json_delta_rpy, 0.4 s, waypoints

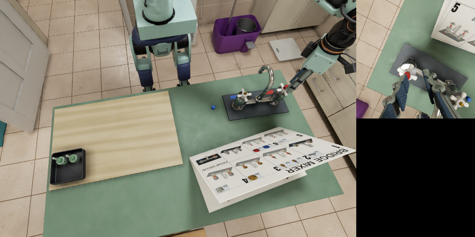R 509 432 1064, 1 0 -100, 67 -74 0, 32. Base. Camera 804 -71 1639, -39 8 -92, 20 98 1

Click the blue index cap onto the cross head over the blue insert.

{"arm": {"position": {"x": 41.2, "y": -89.6, "z": -10.8}, "rotation": {"roll": 0.0, "pitch": 0.2, "yaw": 0.0}}}
